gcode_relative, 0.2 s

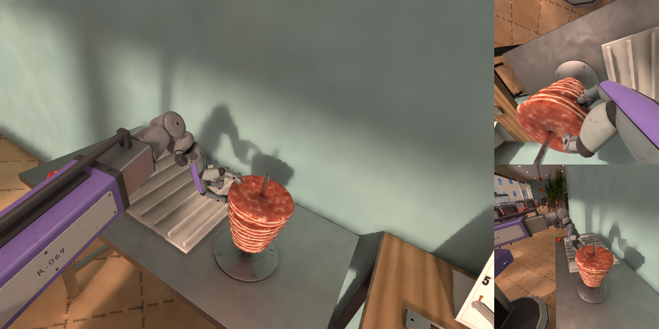R 667 103 242, 73 -67 -17, -12 12 -99, 48, tips 15 18 122, 24 82 123, 7 80 123, -9 31 78, -18 32 70. Base. Camera 232 -296 725, 63 54 -56, 73 -67 17

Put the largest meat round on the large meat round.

G91 G1 X-4.6 Y3.8 Z-6.5 A0.0 B0.0 C0.0 S53.7
M100 (index) -0.4 1.1 0.3
